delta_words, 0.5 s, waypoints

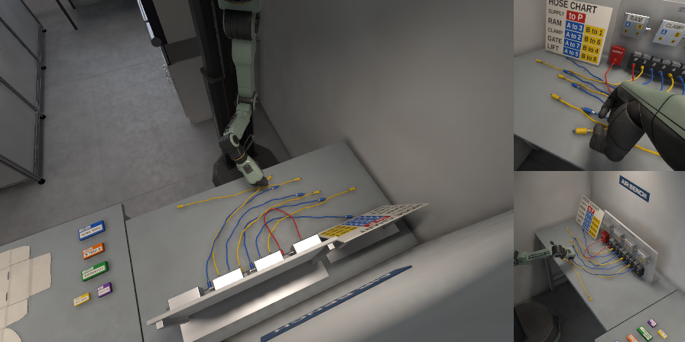R 18 1048 547, 36 91 22, 40 7 -91, 5, tips 22 39 129, 24 74 131, 8 52 90, -13 49 80. Base. Camera 1968, -1 87 48, 100 1 0

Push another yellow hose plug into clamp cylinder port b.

R right 19 down 33 away 22 tipnear 1 ccw 9 close 1t499500500i500500500m500500500r500500500 B500500500
